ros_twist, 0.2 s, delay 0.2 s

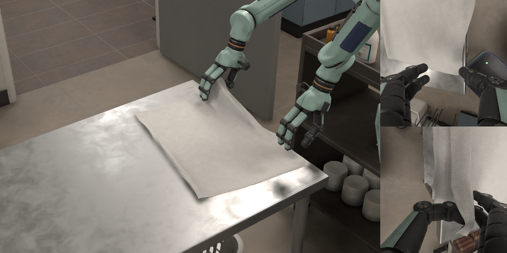R 702 -419 10, 27 27 -92, 66 65 38, 12, tips 0 30 121, 15 71 178, -15 58 178. L 426 -86 77, 31 24 -92, -66 -65 -39, 70, tips 0 47 177, 15 -46 178, -15 -46 178. Camera 483 1478 1191, 14 -81 -57, -99 -17 0

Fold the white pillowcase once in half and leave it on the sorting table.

right_twist: {linear: {x: -0.001, y: -0.001, z: 0.000}, angular: {x: 0.00, y: 0.00, z: 0.00}}
right_gripper: {position: 0.013}
right_thumb: {thumb_x: 0.000, thumb_y: -0.006, thumb_z: -0.011}
right_index: {index_x: 0.000, index_y: 0.000, index_z: 0.000}
right_middle: {middle_x: 0.000, middle_y: 0.000, middle_z: 0.000}
left_twist: {linear: {x: -0.047, y: 0.093, z: -0.031}, angular: {x: 0.26, y: 0.36, z: 0.18}}
left_gripper: {position: 0.070}
left_thumb: {thumb_x: 0.000, thumb_y: 0.000, thumb_z: 0.000}
left_index: {index_x: 0.000, index_y: 0.000, index_z: 0.000}
left_middle: {middle_x: 0.000, middle_y: 0.000, middle_z: 0.000}
